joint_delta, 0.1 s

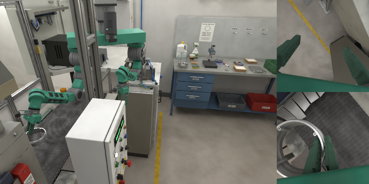R joints 35 1 42 80 131 119 -26, 457 -599 1155, 28 -37 -89, -79 -61 0, 10. L joints -33 -50 89 82 112 158 -113, 309 32 1166, 7 -5 -100, -98 -21 -6, 104. Torso joints 466. Base. Camera 1432 -228 1924, -82 28 -50, 32 95 0

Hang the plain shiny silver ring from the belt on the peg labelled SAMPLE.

R510493579499408633423490 L500501499500500499501500
